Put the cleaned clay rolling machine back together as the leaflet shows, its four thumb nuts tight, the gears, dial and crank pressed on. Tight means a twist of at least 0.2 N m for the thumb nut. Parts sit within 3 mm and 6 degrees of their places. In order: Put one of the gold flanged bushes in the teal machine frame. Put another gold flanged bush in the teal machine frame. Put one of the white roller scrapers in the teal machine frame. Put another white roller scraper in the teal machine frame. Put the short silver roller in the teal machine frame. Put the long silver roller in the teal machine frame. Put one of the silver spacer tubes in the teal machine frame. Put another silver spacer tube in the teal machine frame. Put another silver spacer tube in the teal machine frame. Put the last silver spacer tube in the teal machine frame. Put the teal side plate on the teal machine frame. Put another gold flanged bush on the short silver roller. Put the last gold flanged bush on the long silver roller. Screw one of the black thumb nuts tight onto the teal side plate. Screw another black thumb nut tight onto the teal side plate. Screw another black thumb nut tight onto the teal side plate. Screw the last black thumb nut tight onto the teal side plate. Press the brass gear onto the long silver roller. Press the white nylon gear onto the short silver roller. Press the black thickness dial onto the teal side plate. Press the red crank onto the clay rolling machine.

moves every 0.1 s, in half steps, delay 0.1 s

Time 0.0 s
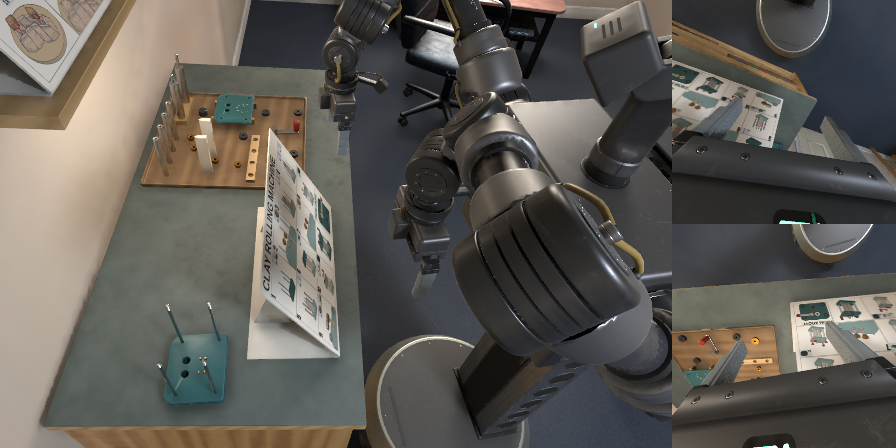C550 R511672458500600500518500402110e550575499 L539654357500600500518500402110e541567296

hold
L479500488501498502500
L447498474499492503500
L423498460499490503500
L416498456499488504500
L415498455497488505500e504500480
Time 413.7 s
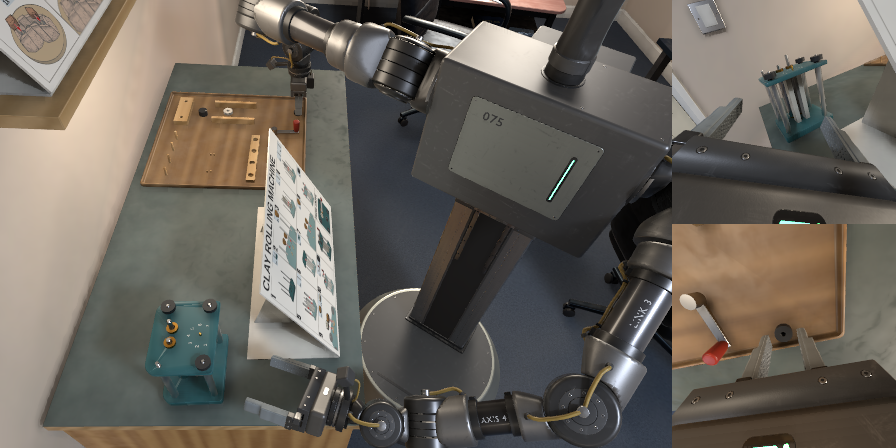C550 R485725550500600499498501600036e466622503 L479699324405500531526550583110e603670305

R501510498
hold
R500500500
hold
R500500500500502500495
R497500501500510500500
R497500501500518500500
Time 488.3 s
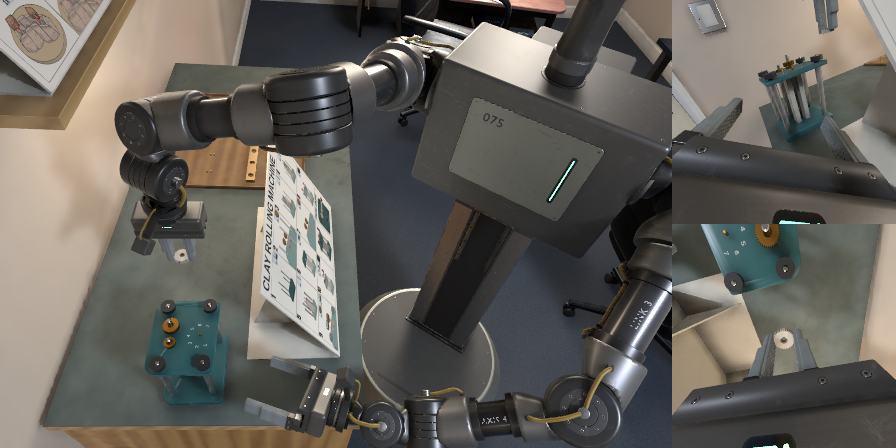C550 R439678371500600500400500495026e497586366 L479699324405500530526550583110e603670305

R499492399
R499492399
R500494400
R500500406
R499522428
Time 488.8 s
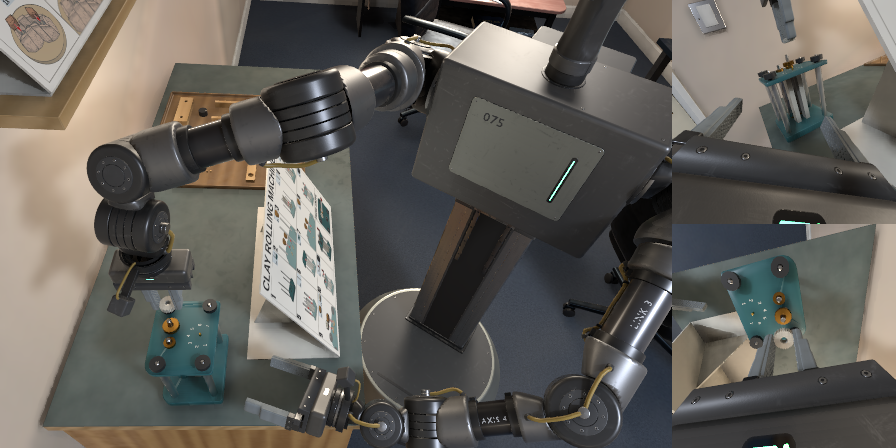C550 R440676345499600500400500495026e497587365 L479699324405500530526550583110e603670305

R498542455
R498546479
R498532495
R502516501
hold
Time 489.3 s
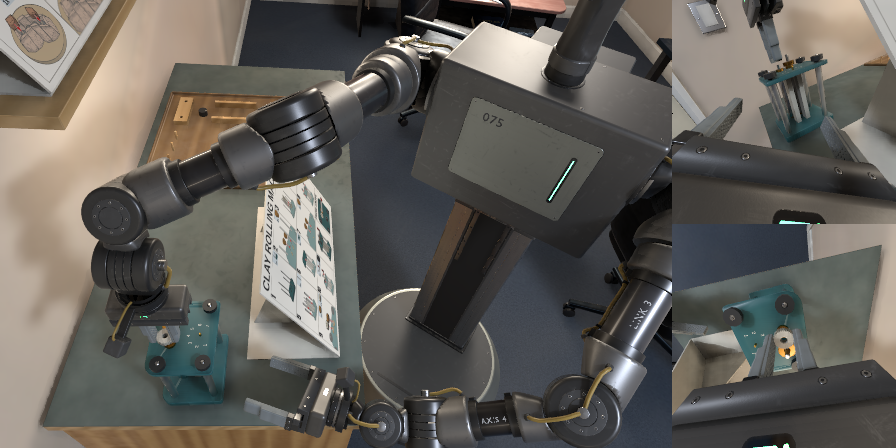C550 R439684336500600500400500495026e493595365 L479699324405500530526550583110e603670305

hold
R499500502
hold
hold
R500502500
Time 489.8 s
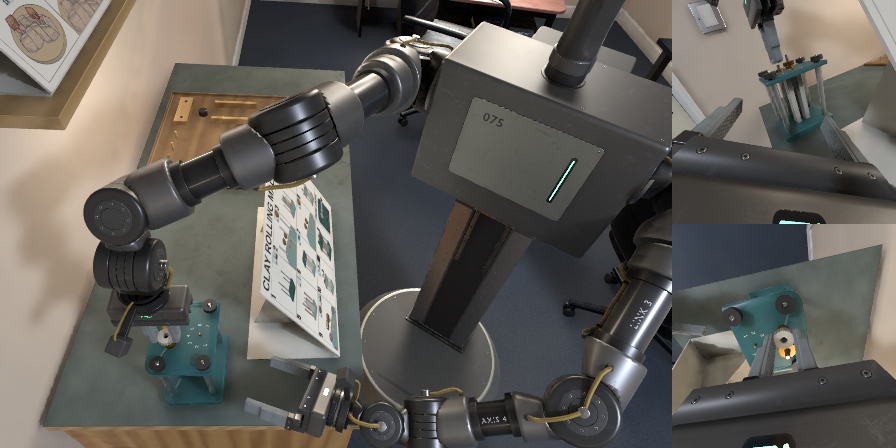C550 R439685336499600500400499495026e493595365 L479699324405500530526550583110e603670305

R502504501
R502508501
R500508500
R500508500
R500508500
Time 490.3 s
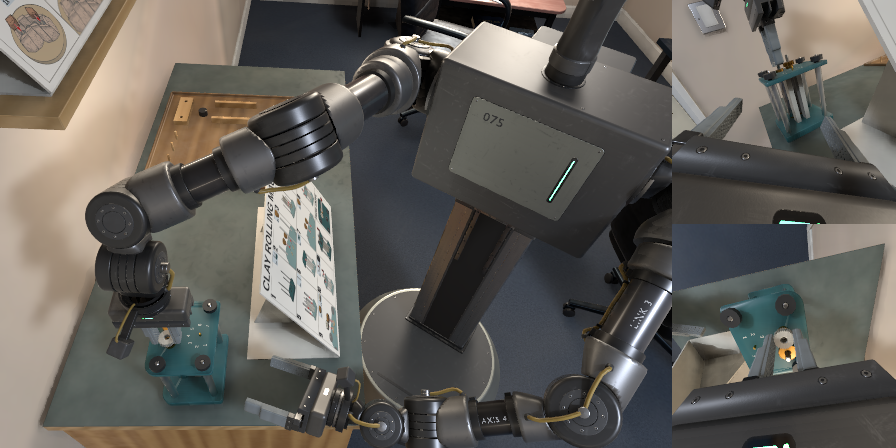C550 R439686336499600500400499495026e493596364 L479699324405500530526550583110e603670305

R502508501
R500508500
R500508500
R500506500
hold
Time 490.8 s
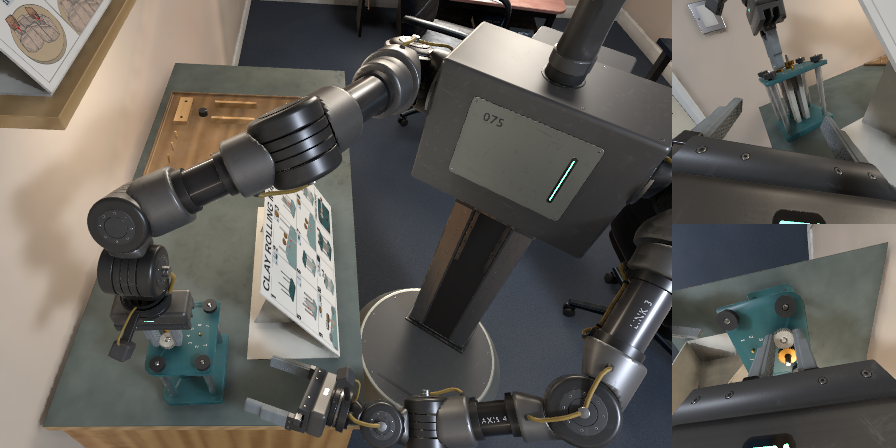C550 R439689336499600500400499495026e493598364 L479699324405500530526550583110e603670305

R500502500
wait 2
R500506500
R500508500
R500510500
R498512499
hold
